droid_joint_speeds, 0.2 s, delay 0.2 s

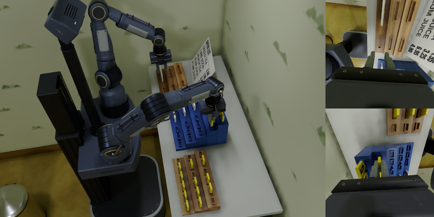R joints -4 39 18 81 -32 71 -58, 527 -123 183, 0 0 -100, -100 0 0, 7. L joints -36 5 -40 120 -20 57 -83, 344 269 183, 0 0 -100, 100 0 0, 28. Torso joints 505. Base. Camera 267 -1039 1370, 3 66 -75, 99 -13 -8

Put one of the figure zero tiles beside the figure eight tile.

[0.01, 0.02, -0.01, 0.02, -0.01, -0.04, 0.01, 1.00, 0.00, 0.00, 0.00, 0.00, 0.00, 0.00, 0.00, 0.74, 0.000, 0.000, 0.000, 0.00]
